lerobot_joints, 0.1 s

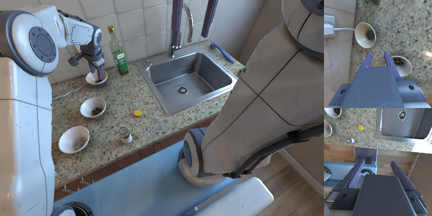R joints 18 -12 98 0 94 -18, 524 -263 436, 0 0 -100, 0 -100 0, 80. L joints -23 45 75 -24 46 -25, 850 14 162, 36 16 -92, -81 -43 -39, 36. Torso joints 805. Camera 226 -32 627, 53 -26 -81, -44 -90 0
{"right_j1.pos": 17.8, "right_j2.pos": -11.7, "right_j3.pos": 97.8, "right_j4.pos": 0.0, "right_j5.pos": 93.9, "right_j6.pos": -17.8, "right_grip.pos": 100, "left_j1.pos": -23.4, "left_j2.pos": 45.1, "left_j3.pos": 75.1, "left_j4.pos": -23.5, "left_j5.pos": 46.5, "left_j6.pos": -24.7, "left_grip.pos": 45, "t1.pos": 805.0}

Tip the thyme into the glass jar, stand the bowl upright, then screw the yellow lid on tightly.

{"right_j1.pos": 17.8, "right_j2.pos": -11.7, "right_j3.pos": 97.8, "right_j4.pos": 0.0, "right_j5.pos": 93.9, "right_j6.pos": -17.8, "right_grip.pos": 100, "left_j1.pos": -23.5, "left_j2.pos": 53.4, "left_j3.pos": 67.8, "left_j4.pos": -25.9, "left_j5.pos": 42.7, "left_j6.pos": -28.9, "left_grip.pos": 45, "t1.pos": 805.0}
